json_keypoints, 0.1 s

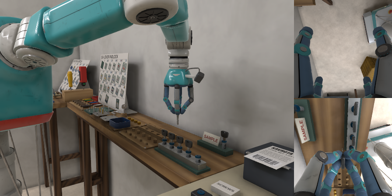R 366 -473 129, 0 -1 -100, -46 89 -1, 7, tips 0 -10 123, 10 0 123, 0 10 123, -11 0 122. L 269 502 236, 0 0 -100, 42 -91 0, 126, tips 0 73 123, 73 0 123, 0 -73 123, -73 0 123. Base. Camera -240 -864 294, 75 64 -18, 65 -76 0
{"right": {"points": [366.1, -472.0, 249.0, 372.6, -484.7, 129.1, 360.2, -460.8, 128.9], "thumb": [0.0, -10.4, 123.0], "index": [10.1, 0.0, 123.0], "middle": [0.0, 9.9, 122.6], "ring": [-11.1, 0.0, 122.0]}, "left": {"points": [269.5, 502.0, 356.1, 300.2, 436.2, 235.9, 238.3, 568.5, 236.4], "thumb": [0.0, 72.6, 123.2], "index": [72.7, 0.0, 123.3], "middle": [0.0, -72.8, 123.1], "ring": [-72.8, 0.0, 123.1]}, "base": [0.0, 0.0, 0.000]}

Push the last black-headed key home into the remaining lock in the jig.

{"right": {"points": [339.4, -518.7, 260.4, 344.3, -528.3, 140.4, 334.9, -510.7, 140.3], "thumb": [0.0, 1.4, 116.5], "index": [-6.4, 0.0, 113.5], "middle": [0.0, -5.7, 113.4], "ring": [2.9, 0.0, 114.2]}, "left": {"points": [269.6, 502.0, 355.8, 300.3, 436.2, 235.6, 238.4, 568.5, 236.1], "thumb": [0.0, 72.7, 123.1], "index": [72.4, 0.0, 122.7]}, "base": [0.0, -0.1, 0.000]}
